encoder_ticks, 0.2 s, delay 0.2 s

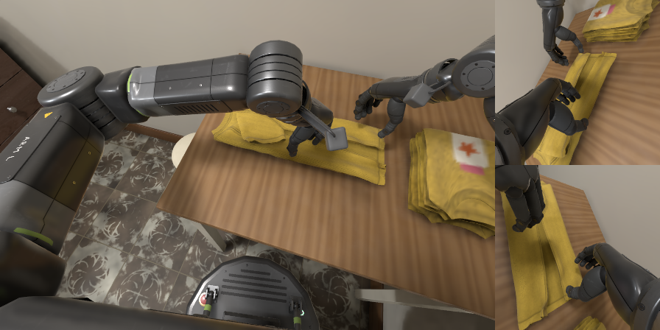R joints 58 51 -36 111 66 -85 10, 504 -234 75, -8 -5 -100, 84 54 -10, 53, tips 15 14 124, 21 81 125, 4 82 125, -12 82 122, -27 84 109. L joints 86 17 -76 113 59 -80 45, 419 -75 84, -5 5 -100, -67 74 7, 47, tips 15 -18 124, 21 -80 125, 4 -80 125, -12 -80 122, -28 -83 109. Torso joints 191. Base. Camera 140 7 476, 48 7 -87, 12 -99 -2
2708,2625,1634,3307,2803,1083,2165,53,15,14,124,21,81,125,4,82,125,-12,82,122,-27,84,109,3027,2240,1180,3329,2723,1138,2560,47,15,-18,124,21,-80,125,4,-80,125,-12,-80,122,-28,-83,109,191,0,0,2048

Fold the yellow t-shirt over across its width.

2694,2644,1655,3256,2896,1123,1972,47,15,18,124,21,78,125,4,80,125,-12,80,122,-27,81,109,3020,2158,1176,3221,2776,1222,2371,47,15,-16,124,21,-78,126,4,-78,126,-12,-78,122,-28,-80,109,191,0,0,2048
